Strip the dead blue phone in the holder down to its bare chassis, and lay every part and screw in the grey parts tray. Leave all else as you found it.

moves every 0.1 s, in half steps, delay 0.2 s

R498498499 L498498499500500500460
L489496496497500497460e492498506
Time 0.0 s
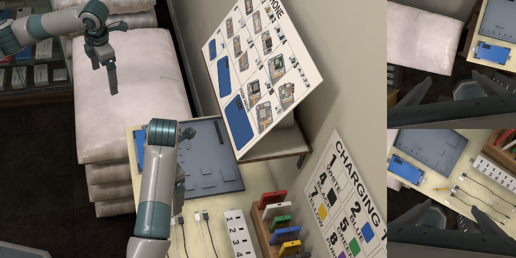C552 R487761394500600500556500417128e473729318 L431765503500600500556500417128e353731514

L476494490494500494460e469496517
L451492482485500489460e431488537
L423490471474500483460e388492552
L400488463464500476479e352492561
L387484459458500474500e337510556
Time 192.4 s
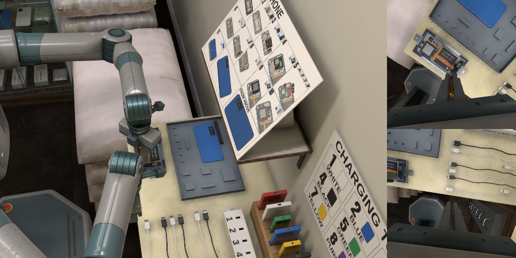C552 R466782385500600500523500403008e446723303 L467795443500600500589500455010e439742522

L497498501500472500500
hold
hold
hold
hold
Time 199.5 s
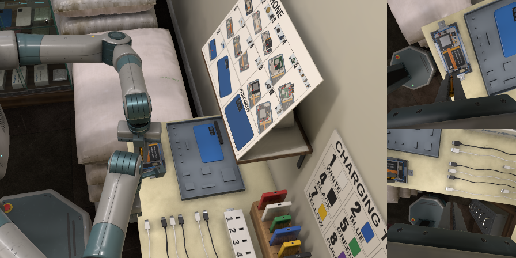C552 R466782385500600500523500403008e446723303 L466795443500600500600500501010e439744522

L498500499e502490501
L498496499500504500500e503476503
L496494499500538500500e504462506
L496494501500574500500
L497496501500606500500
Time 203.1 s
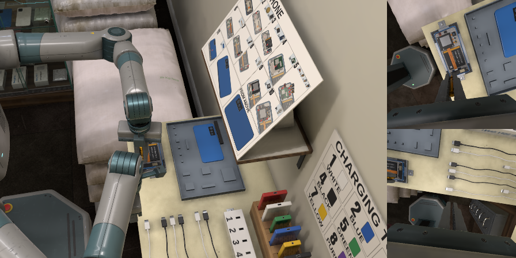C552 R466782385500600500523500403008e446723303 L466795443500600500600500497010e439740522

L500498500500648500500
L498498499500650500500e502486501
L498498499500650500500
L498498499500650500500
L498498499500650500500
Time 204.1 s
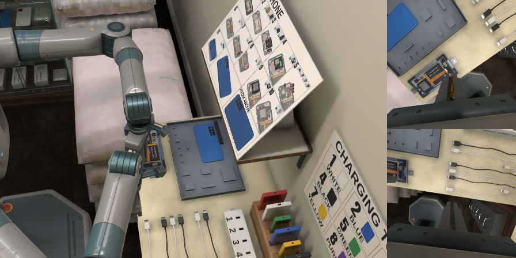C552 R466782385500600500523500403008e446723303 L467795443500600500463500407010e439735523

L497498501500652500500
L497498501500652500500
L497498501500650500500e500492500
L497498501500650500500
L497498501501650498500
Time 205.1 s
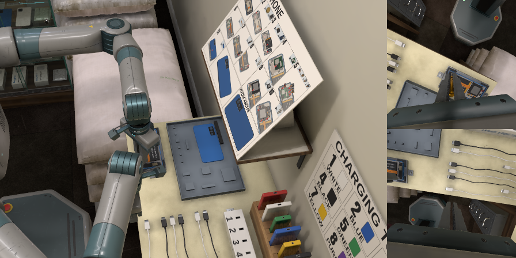C552 R466782385500600500523500403008e446723303 L466794443500600500434500575010e440732523

L497502501500606500500
L497504501500554500500
L497504501500482500500
L497502501500420500500e500506500
L497502501498378499500
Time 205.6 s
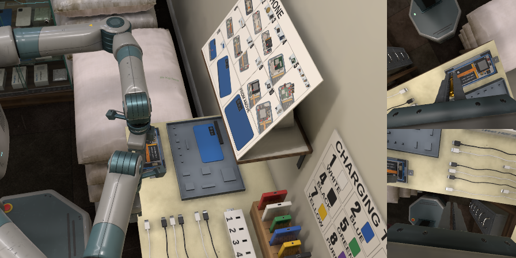C552 R466782385500600500523500403008e446723303 L466795443500600500511500599010e440731523

L496502501498358499500
L496502501500352500500
L498502499499350502500e501506496
L498502499499348502500
L498502499497346501500
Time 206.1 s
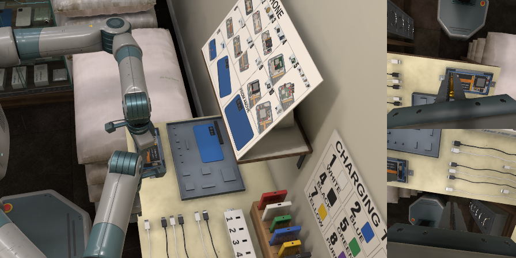C552 R466782385500600500523500403008e446723303 L466795443501600500444500583010e440732524

L498502499498346499500
L498502499498348499500
L498502499500348500500
L498502499499348502500
L498502499499346502500
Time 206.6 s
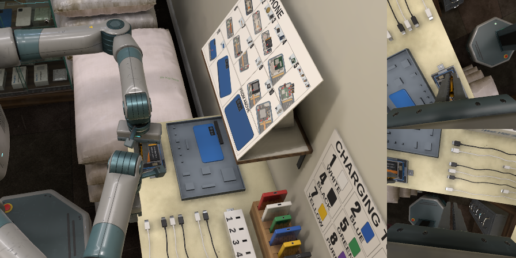C552 R466782385500600500523500403008e446723303 L466795443501600500400501496010e440733523

L499502502498346499500e499512497
L499502502498348499500
L499502502498348499500
L497504501498348499500
L497502501500354500500e501510498
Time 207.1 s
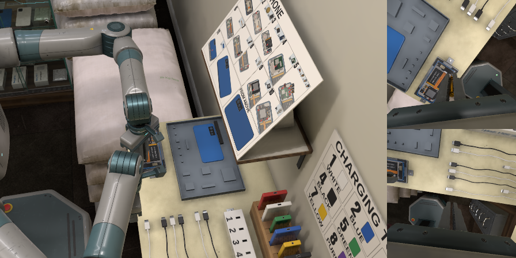C552 R466782385500600500523500403008e446723303 L467795443500600500451500413010e439735523

L497502501500392500500
L497502501500436500500
hold
hold
hold
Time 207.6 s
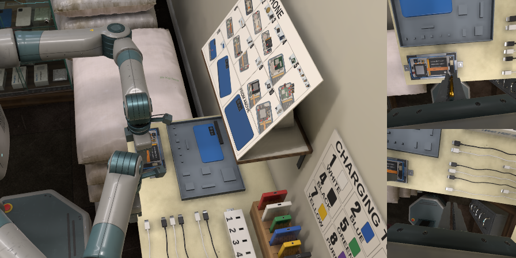C552 R466782385500600500523500403008e446723303 L467795443500600501532500405010e439737523

hold
L498502499498542499500
L498502499498586499500
L498502499500622500500
L496502499500622500500
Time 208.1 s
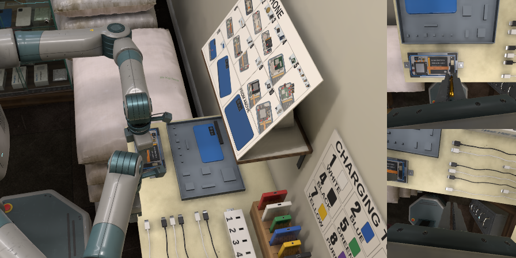C552 R466782385500600500523500403008e446723303 L467795443500600500532500405010e439737523

L498502499500556500500
L497502501500472500500
L497502501500406500500e499510497
L497502501498372499500
L497500501498358499500
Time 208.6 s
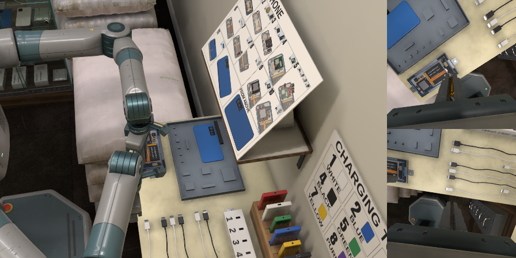C552 R466782385500600500523500403008e446723303 L467795443500600500480500402010e439736523

L496500501498352499500e497514501
L496496501498350499500
L496496501499350502500
L496494501499350502500
L497492503500364500500e501508498
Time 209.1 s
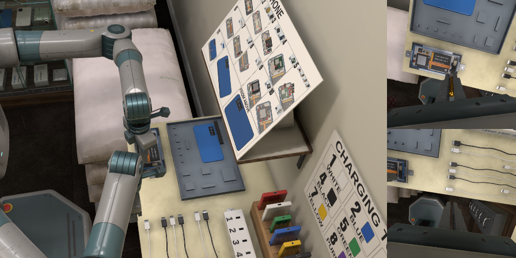C552 R466782385500600500523500403008e446723303 L467795443501600500565500424010e439738523

L499492502500440500500
L501494503501526498500
L503494503500596500500
L505496504500628500500
L510496503500640500500
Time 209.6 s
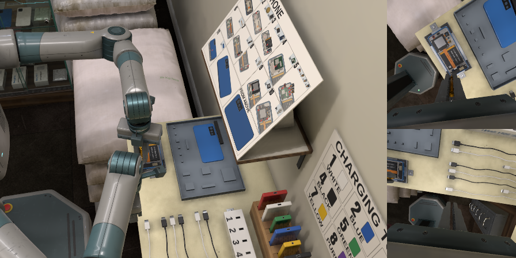C552 R466782385500600500523500403008e446723303 L467794443500600500598500479010e439739522

L513498504500644500500e503482497
L514498502500646500500
L514500502500648500500
L513498504500648500500
L515496505500646500500
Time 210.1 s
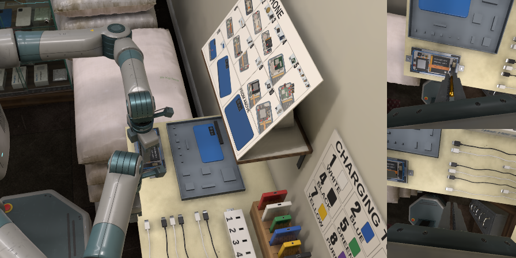C552 R466782385500600500523500403008e446723303 L469794443500600500543500410010e440737522

L517496506500646500500
L519498506500646500500e501488498
L521498507501648498500e501488498
L521498507501648498500e500488500
L521500507501648498500e501492496
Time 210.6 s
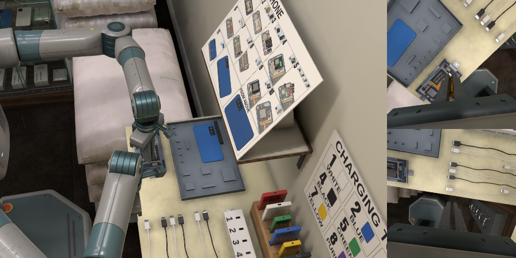C552 R466782385500600500523500403008e446723303 L472793444500600500448500415010e440735522

L519498506500646500500e504490495
L519498506500646500500e504488493
L517498506500646500500
L517496506500648500500
L513498506500648500500
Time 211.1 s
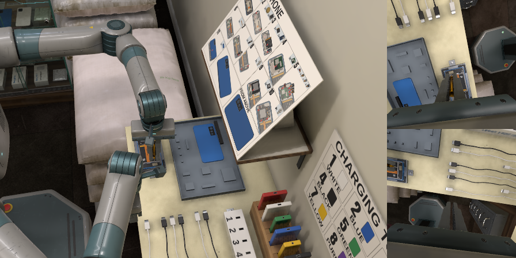C552 R466782385500600500523500403008e446723303 L477794445500600500400500498010e440732521

L511498506499648497500
L507498504499646497500e500496500
L505498504500646500500e501492496
L503498503500648500500
L501498503500648500500
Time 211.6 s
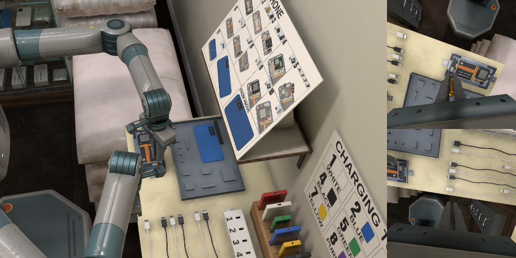C552 R466782385500600500523500403008e446723303 L480794446500600500444500583010e440731521

L499498502500648500500
L499500504500646500500
L497500503500640500500e500498500
L497502503500602500500
L497500501500560500500
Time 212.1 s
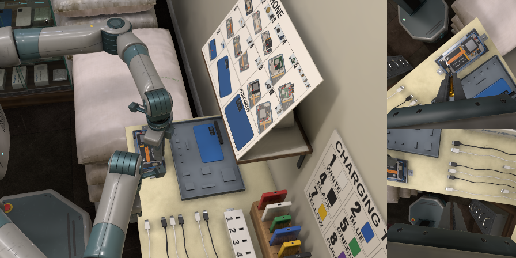C552 R466782385500600500523500403008e446723303 L480794446500600500539500592010e440730521

hold
hold
hold
hold
L497500501500512500500
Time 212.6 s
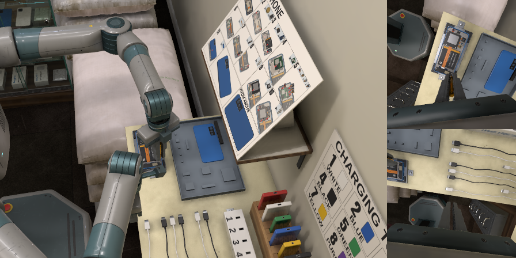C552 R466782385500600500523500403008e446723303 L480794446500600500575500566010e440730521

L499502502500522500500
L497506501500522500500
L497506501500508500500
L497504501500460500500
L497502501498412499500e500504500
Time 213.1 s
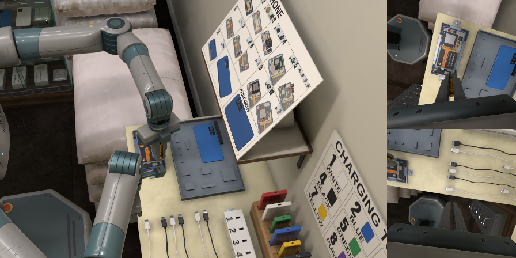C552 R466782385500600500523500403008e446723303 L480795446500600500581500558010e440730521

L497502501498374499500
L496504501500356500500
L497502501500348500500
L497502501500346500500
L497502501500344500500e502506494
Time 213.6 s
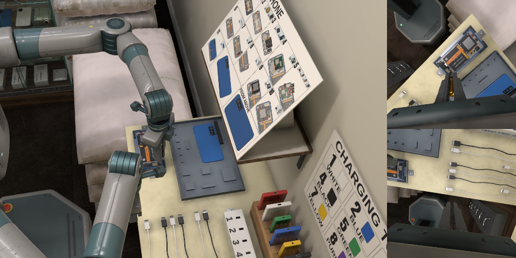C552 R466782385500600500523500403008e446723303 L480795446500600500530500595010e440731521

L497502501500344500500
L497502501500344500500
L497502501500344500500
L497502501499346502500
L497502501499346502500e502508492
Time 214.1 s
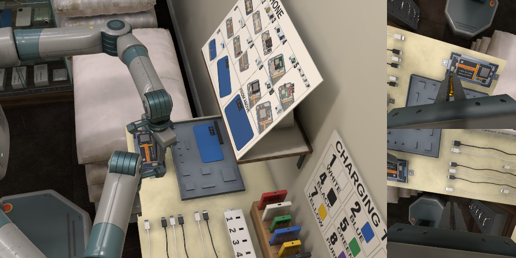C552 R466782385500600500523500403008e446723303 L481795446501600500432501574010e440732521

L497502501499346502500
L497502501499344502500
L496502501499344502500
L496502501499344502500
L496502501499344502500
